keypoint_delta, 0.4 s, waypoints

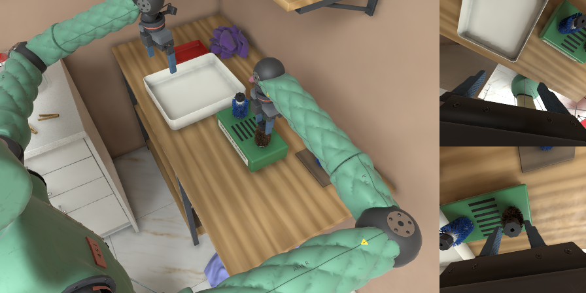R 109 810 733, -1 100 0, 45 0 -89, 49. L -214 661 886, 0 100 0, 67 0 -74, 110. Camera 974, -3 78 62, 100 4 0

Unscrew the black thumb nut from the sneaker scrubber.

R498502500504499497500499505 L500500500500500500500500500
